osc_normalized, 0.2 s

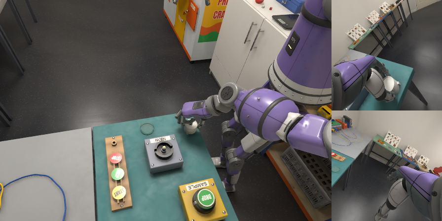R 400 -127 341, 0 0 -100, 100 0 0, 96, tips 15 -12 123, 21 106 124, 4 106 125, -13 107 122. L 378 189 35, 0 0 -100, -96 29 0, 42, tips 15 -12 124, 24 -68 125, 7 -71 125, -10 -40 66. Camera 504 661 649, -4 -65 -76, -100 -1 7

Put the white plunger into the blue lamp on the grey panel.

[0.000, 0.000, 0.000, 0.000, 0.000, 0.000, -1.00, 0.000, 0.000, 0.000, 0.000, 0.000, 0.000, 0.000, 0.000, 0.000, 0.000, 0.000, 0.000, 0.016, 0.019, 0.101, -0.011, -0.007, -0.056, 0.47, 0.000, -0.079, -0.005, -0.005, 0.004, -0.003, 0.000, 0.037, -0.016, 0.000, 0.000, -0.006]
